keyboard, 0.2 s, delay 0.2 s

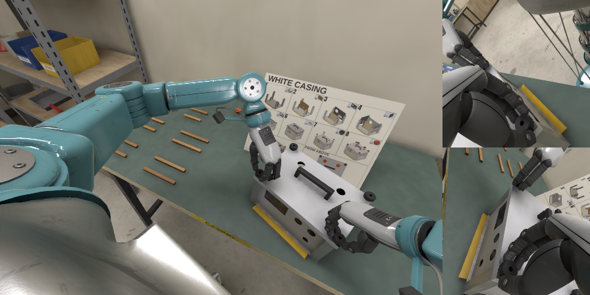R 254 436 150, 1 100 0, -36 0 93, 15, tips 15 30 124, 26 61 125, 9 60 124. L 107 434 319, 0 100 0, -52 0 85, 20, tips 15 -26 125, 24 -62 126, 6 -61 125. Base. Head 39 47. Camera 1441, 0 73 69, 100 0 0

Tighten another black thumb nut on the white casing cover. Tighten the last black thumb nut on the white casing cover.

R> d1 w1 e21 x15 thumb -1 -9 6 index 0 5 3 middle 1 5 3 L> e21 x20 thumb -1 1 1 index 0 1 -1 middle 0 1 1
